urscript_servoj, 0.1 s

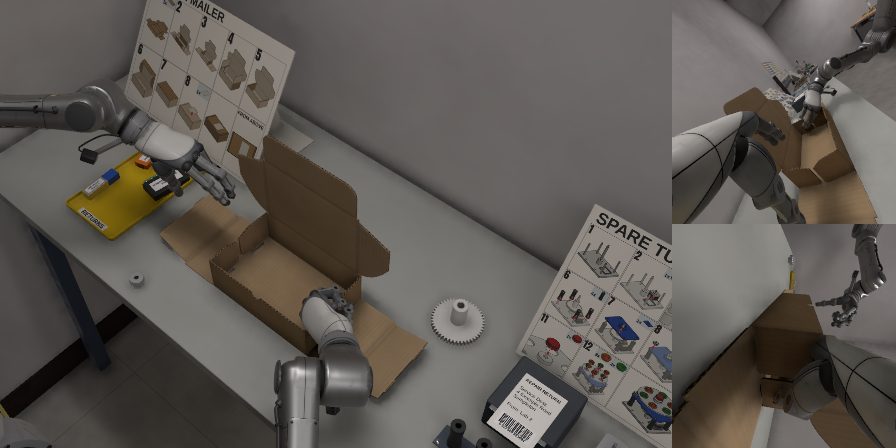R joints 16 29 -28 110 47 -37 -76, 670 -119 41, 85 14 -51, -7 99 15, 0, tips 17 41 133, 23 53 135, 6 55 135, -11 46 60. L joints 48 67 -50 111 108 -36 -39, 625 181 152, 17 -34 -92, -26 89 -38, 104, tips 9 10 133, 26 -112 135, 7 -112 136, -11 -44 72. Torso joints 763. Base. Camera 61 -630 1202, 49 42 -76, 65 -76 0
servoj([0.2799, 0.5008, -0.4819, 1.9240, 0.8203, -0.6442, -1.3235]) # right
rq_move(255) # right
set_thumb([0.017, 0.041, 0.133]) # right
set_index([0.023, 0.053, 0.135]) # right
set_middle([0.006, 0.055, 0.135]) # right
set_ring([-0.011, 0.046, 0.060]) # right
servoj([0.8444, 1.1762, -0.8754, 1.9418, 1.8854, -0.6315, -0.6781]) # left
rq_move(0) # left
set_thumb([0.009, 0.010, 0.133]) # left
set_index([0.026, -0.112, 0.135]) # left
set_middle([0.007, -0.112, 0.136]) # left
set_ring([-0.011, -0.044, 0.072]) # left
set_torso([0.763])
set_base([0.000, 0.000, 0.0000])

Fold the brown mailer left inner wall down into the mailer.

servoj([0.2609, 0.4960, -0.4963, 1.9041, 0.8203, -0.5755, -1.3861]) # right
set_thumb([0.021, 0.073, 0.118]) # right
set_index([0.021, 0.036, 0.128]) # right
set_middle([0.005, 0.042, 0.126]) # right
servoj([0.7729, 1.1147, -0.7663, 1.7939, 2.0687, -0.7771, -0.9833]) # left
rq_move(38) # left
set_thumb([0.011, 0.000, 0.134]) # left
set_index([0.026, -0.102, 0.136]) # left
set_middle([0.007, -0.102, 0.136]) # left
set_torso([0.762])
set_base([0.000, 0.000, -0.0002])
